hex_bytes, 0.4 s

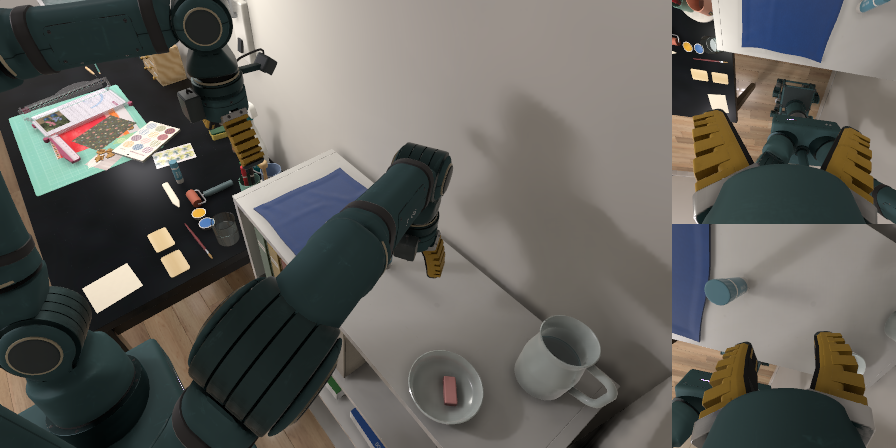R 116 568 429, 4 100 -2, 92 -4 -39, 59. L -169 397 532, 0 100 0, 60 0 -80, 87. Camera 689, -1 74 67, 100 2 0

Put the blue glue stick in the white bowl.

AAE5B48028687F18E0560800800800800800800009
